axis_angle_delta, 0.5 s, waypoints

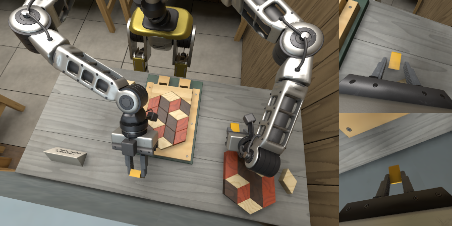R 619 72 130, 74 10 -66, 0 99 15, 29. L 430 371 32, -56 -3 -83, -5 100 0, 46. Base. Camera 621 176 641, -34 -8 -94, -17 98 -2

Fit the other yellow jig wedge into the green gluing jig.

right position: 0.0 0.0 0.1; rotation: 0.27 0.69 0.67 0.2; gripper: 0.0
left position: 0.0 -0.1 -1.5; rotation: 0.07 -0.99 -0.13 0.1
base: 0.0 0.0 0.0
